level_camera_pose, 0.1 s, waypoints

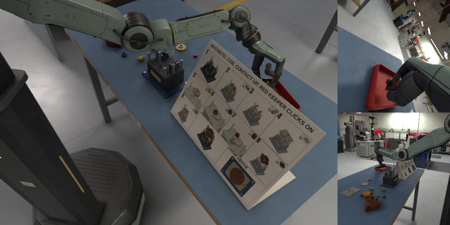R 351 671 691, 2 90 -43, 98 -11 -17, 13, tips 20 34 148, 21 77 150, 8 54 76, -14 52 68. Base. Camera 738, -1 77 64, 100 2 0
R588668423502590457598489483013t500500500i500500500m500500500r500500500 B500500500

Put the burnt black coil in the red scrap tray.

R588673423502590457598490483000t503527491i505472490
